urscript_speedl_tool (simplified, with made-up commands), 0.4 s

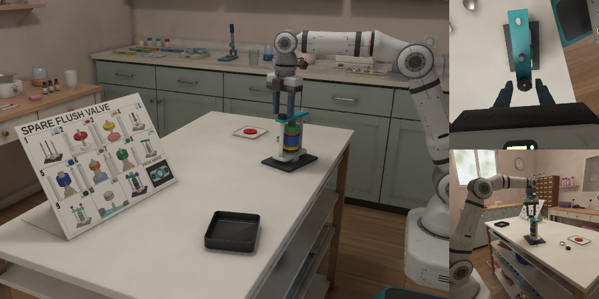R 190 405 1415, 0 100 0, 72 0 -70, 44. Base. Camera 597, 0 35 93, 100 0 0

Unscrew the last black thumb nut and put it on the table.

speedl(in_tool([-0.002, 0.001, 0.012, 0.00, 0.00, 0.00]), a=5)
rq_move(153)
set_base([0.000, 0.000, 0.000])
